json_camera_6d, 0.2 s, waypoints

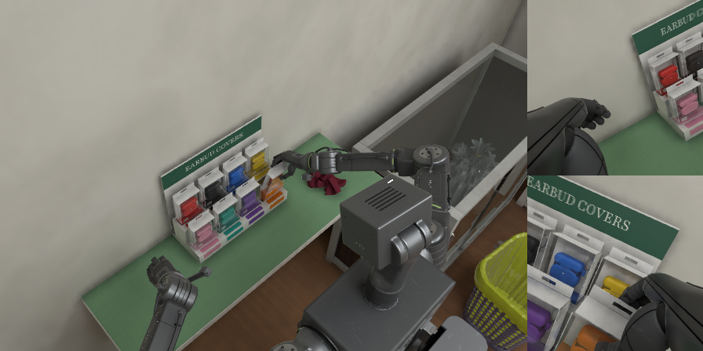R 47 -11 1575, -49 56 67, -62 -76 18, 26, tips 12 19 104, 17 57 105, 3 57 105, -11 57 102, -23 59 92. L -223 258 1222, 12 41 91, 70 61 -36, 81, tips 13 20 98, 18 -98 99, 4 -99 100, -10 -99 97, -24 -96 79. Base. Camera 2207, 3 -65 -76
{"right": {"position": [0.047, -0.011, 1.575], "rotation": [-0.609, 0.324, -0.724, -0.622, -0.762, 0.182], "gripper": 0.026, "thumb": [0.012, 0.019, 0.104], "index": [0.017, 0.057, 0.105], "middle": [0.003, 0.057, 0.105], "ring": [-0.011, 0.057, 0.102], "little": [-0.023, 0.059, 0.092]}, "left": {"position": [-0.223, 0.258, 1.222], "rotation": [0.703, -0.678, 0.213, 0.701, 0.613, -0.364], "gripper": 0.081, "thumb": [0.013, 0.020, 0.098], "index": [0.018, -0.098, 0.099], "middle": [0.004, -0.099, 0.100], "ring": [-0.010, -0.099, 0.097], "little": [-0.024, -0.096, 0.079]}, "base": [0.000, 0.000, 0.000]}

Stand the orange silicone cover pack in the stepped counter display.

{"right": {"position": [0.036, -0.004, 1.587], "rotation": [-0.641, 0.338, -0.689, -0.641, -0.729, 0.239], "gripper": 0.012, "thumb": [0.012, 0.041, 0.097], "index": [0.017, 0.045, 0.102], "middle": [0.003, 0.051, 0.103], "ring": [-0.011, 0.055, 0.102], "little": [-0.023, 0.058, 0.092]}, "left": {"position": [-0.224, 0.258, 1.223], "rotation": [0.703, -0.679, 0.212, 0.702, 0.613, -0.363], "gripper": 0.081, "thumb": [0.013, 0.020, 0.098], "index": [0.018, -0.098, 0.099], "middle": [0.004, -0.099, 0.100], "ring": [-0.010, -0.099, 0.097], "little": [-0.024, -0.096, 0.080]}, "base": [0.000, 0.000, 0.000]}
